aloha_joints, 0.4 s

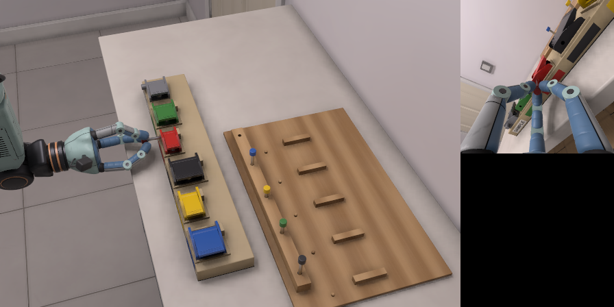R joints -81 67 97 -104 93 -16, 277 500 44, 100 5 -1, -1 0 -100, 8, tips 0 -12 146, 10 6 146, -11 6 146. Torso joints 280. Base. Camera 280 -265 794, 16 67 -73, 97 -23 0
[-1.408, 1.172, 1.686, -1.813, 1.631, -0.288, 0.06, 0.000, -0.012, 0.146, 0.010, 0.006, 0.146, -0.011, 0.006, 0.146, 0.280, 0.000, 0.000, 0.000]

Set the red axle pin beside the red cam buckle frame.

[-1.395, 1.171, 1.685, -1.826, 1.627, -0.288, 0.00, 0.000, -0.004, 0.142, 0.001, 0.000, 0.141, -0.002, 0.001, 0.141, 0.280, 0.000, 0.000, 0.000]
